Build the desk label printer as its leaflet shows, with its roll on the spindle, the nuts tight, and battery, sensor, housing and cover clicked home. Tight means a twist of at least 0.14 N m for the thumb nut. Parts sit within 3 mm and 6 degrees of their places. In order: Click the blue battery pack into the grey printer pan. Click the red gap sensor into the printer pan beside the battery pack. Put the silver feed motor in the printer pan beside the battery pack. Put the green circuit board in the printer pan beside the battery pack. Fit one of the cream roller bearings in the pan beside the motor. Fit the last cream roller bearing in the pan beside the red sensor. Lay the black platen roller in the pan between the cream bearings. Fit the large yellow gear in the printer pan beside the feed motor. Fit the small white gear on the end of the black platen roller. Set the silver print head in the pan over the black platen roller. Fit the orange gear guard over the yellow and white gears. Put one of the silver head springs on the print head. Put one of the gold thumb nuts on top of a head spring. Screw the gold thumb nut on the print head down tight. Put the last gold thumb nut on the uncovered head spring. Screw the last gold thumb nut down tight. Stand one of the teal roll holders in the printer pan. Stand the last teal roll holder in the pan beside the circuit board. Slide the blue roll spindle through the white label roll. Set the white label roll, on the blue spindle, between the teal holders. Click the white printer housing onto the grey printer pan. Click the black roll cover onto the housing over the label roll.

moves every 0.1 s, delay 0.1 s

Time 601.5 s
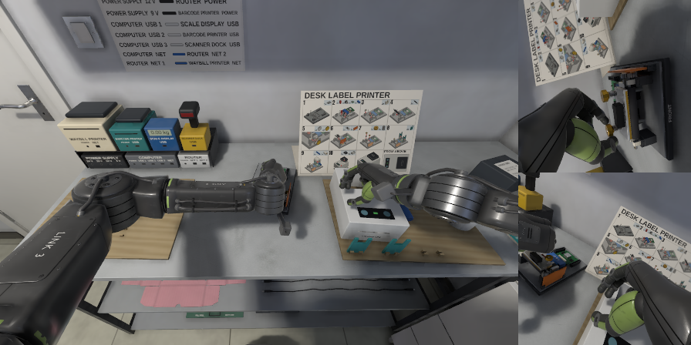C544 R558602340473593523492474596029t515525625i523569625m506569625r490540566l478539559e632553256 L502619366449562560424499435013t517472623i515434626m506455563r490458557l478458551e434575310 E500543

L495499495m500501507r500502507l501502505
L493499492l500500503
L492499490t499500500m500500503r500500504l500500503
L490499490i500504499m500500502r500500502l500500502
L490499490i500509498m500500502r500500502
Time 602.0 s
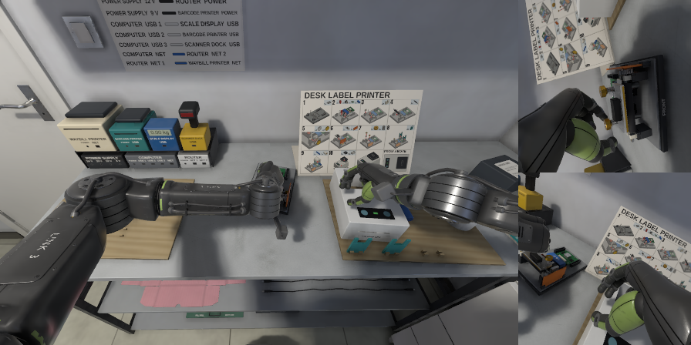C544 R558602339473593523492474596029t515525625i523569625m506569625r490540566l478539559e632553256 L500619363449562560424500435017t515472624i515425627m506457571r490459564l478460557e431575309 E500543

L491500491t500502500i501512498
L495500495i501514497m500500502l501500501
L498499498t500502500i502514497
Li502515497
Li502516497m500499501l500501501
